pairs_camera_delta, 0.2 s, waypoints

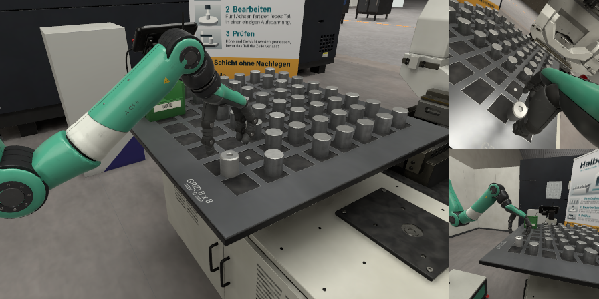R 5 -21 760, 1 88 48, 77 -31 56, 81, tips 22 7 153, 30 109 155, 6 109 154. Camera 439, -2 -88 -48

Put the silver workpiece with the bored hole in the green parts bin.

position x=+1 y=+22 z=+13 grip=-7 thumb thumb_x=+0 thumb_y=+4 thumb_z=+0 index index_x=+0 index_y=-4 index_z=+0 middle middle_x=+0 middle_y=-5 middle_z=+0
